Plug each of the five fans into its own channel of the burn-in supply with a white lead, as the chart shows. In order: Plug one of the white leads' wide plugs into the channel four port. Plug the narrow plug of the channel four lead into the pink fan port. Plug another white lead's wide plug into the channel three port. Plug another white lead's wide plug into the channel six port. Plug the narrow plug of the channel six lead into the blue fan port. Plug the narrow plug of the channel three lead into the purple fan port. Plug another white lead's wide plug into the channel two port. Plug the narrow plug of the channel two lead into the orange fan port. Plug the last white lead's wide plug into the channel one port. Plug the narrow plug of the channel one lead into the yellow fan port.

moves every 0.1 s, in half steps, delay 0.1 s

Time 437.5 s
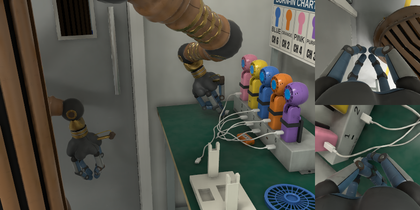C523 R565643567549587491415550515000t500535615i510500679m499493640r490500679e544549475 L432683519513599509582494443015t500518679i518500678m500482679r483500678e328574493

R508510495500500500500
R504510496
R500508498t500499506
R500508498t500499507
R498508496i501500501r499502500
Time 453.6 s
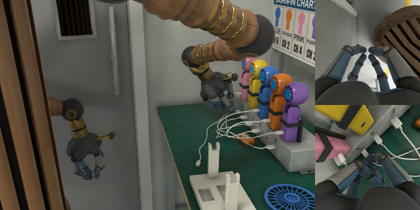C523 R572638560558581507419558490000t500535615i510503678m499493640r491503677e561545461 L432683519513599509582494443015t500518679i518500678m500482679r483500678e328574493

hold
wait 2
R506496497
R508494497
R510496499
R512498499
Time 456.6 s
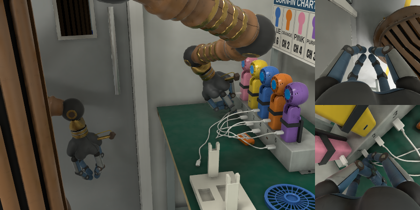C523 R574638560558581507419558490000t500535615i511502678m499493639r491501677e561545461 L433683519513599509582494443015t500518679i518500678m500482679r483500678e329575494

Rt500499506i488501493r510501494
hold
Rt500500507i506500501r494500501
hold
hold
Rt500499505i506499501r494499501
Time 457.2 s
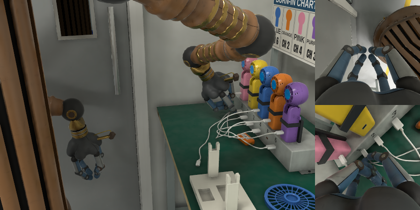C523 R573638560558581507420559490000t500535615i513501677m499493639r488500677e561545461 L432683519513599509582494443015t500518679i518500678m500482679r483500678e328574493

Rt500498504i506499500r494500500
Ri504500501r494500501
Rt500499505i502500500
Rt500500506
Rt500500507
hold
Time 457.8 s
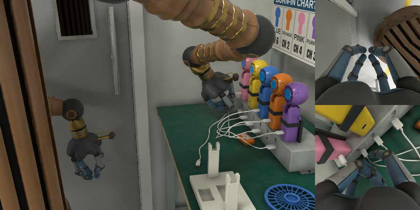C523 R573638560558581507420559490000t500535615i520500678m499492639r482501678e561545461 L432683519513599509582494443015t500518679i518500678m500482679r483500678e328574493

hold
R491480493i500500501
R482460484t500499505
R475452472
R470452461500504500500e522480484
R460450448500514502500
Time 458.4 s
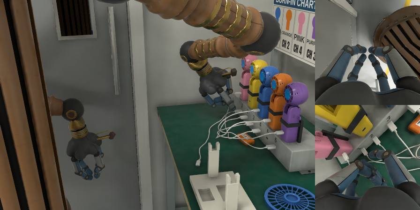C523 R570631557558581507420559490000t500535615i520500679m499493639r480501679e564543458 L432683519513599509582494443015t500518679i518500678m500482679r483500678e328574493

R451450437500528504500t500499506
R447462435498542504500
R447474439498554504500t500500507e482506522
R445480441499560506500e485480534
R447480441498560504500e493460533
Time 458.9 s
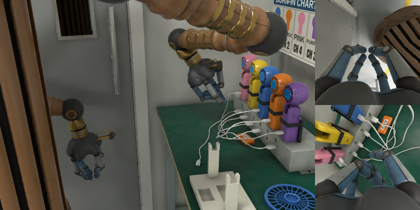C523 R557620541555583492418556515000t500535615i520500679m499492639r480500679e566542456 L432683519513599509582494443015t500518679i518500678m500482679r483500678e328574493

R449482441498560504500t500499505e495458531
R455490440498562504500e498462522
R461502440496562504500e502462516
R469514439496560502500e505462512
R475522438496560500500t500499506e507464507
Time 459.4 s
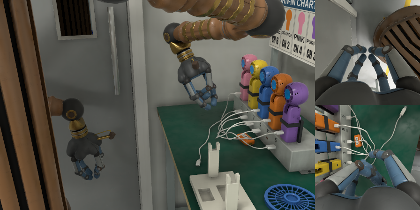C523 R544617524540584465438553557000t500535615i520500679m499493639r480500679e566532462 L432683519513599509582494443015t500518679i518500678m500482679r483500678e328574493

R477526438496562500500t500499507e510466501
R479528438496562502500e513484491
R479528438496562502500e520516466
R481532436496560502500e523540451
R483536435496560502500t500499505e526544441
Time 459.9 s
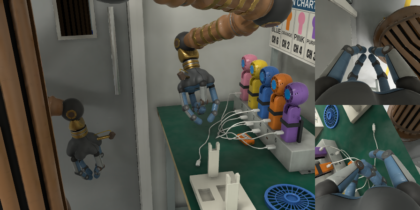C523 R537625508515583446478556580000t500535615i520500679m499493639r480500679e570527459 L432683519513599509582494443015t500518679i518500678m500482679r483500678e328574493

R485544439496556500500t500499504
R488550445496550500500
R491546455498540502500t500499505
R496536466498530502500t500500506
R498522480498516500500t500500507
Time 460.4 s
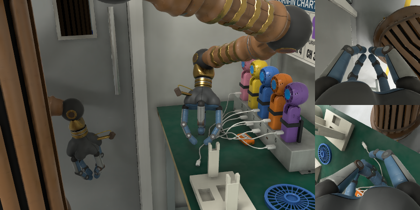C523 R532637492487581443518558579000t500534614i520500679m499492639r480500679e576539443 L432683519513599509582494443015t500518679i518500678m500482679r483500678e328574493

R499506492500506500500
hold
R500498498
Rt500499505
Rt500499504
R502500496
Rt500499505
